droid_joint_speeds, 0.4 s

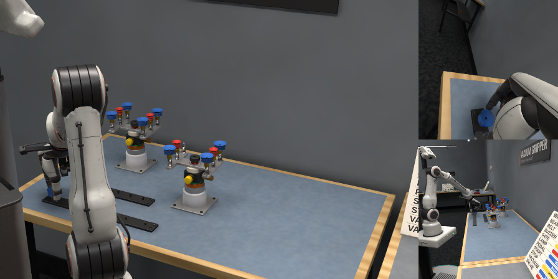R joints -70 8 120 9 19 -23, 221 544 39, 0 0 -100, 24 97 0, 32, tips 22 29 177, 22 104 179, 9 61 105, -14 57 93, -30 56 85. Torso joints 405. Camera -455 -955 917, 60 69 -41, 76 -65 1

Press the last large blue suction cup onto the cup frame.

[0.00, 0.01, 0.00, 0.02, -0.01, -0.01, 0.79, 0.000, 0.010, 0.000, 0.000, -0.010, 0.000, 0.000, 0.000, 0.000, 0.000, 0.000, 0.000, 0.000, 0.000, 0.000, 0.000]
